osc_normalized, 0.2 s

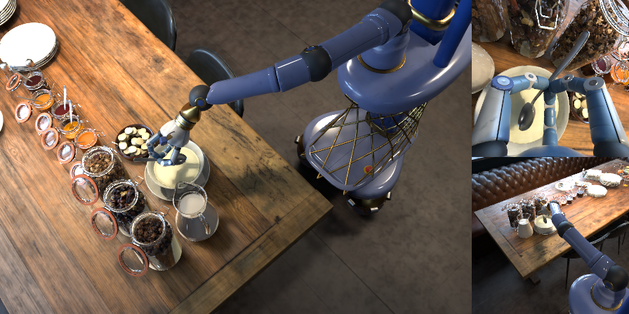R 861 -179 907, 72 -9 -68, -16 -99 -4, 0, tips 0 -11 134, 5 4 130, -6 2 130. Camera 1063 543 2139, -27 -40 -87, -77 64 -6

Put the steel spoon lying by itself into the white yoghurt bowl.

[0.003, 0.002, -0.088, 0.000, 0.000, 0.000, 0.95, 0.000, -0.015, 0.015, 0.022, 0.014, 0.031, -0.022, 0.008, 0.025]
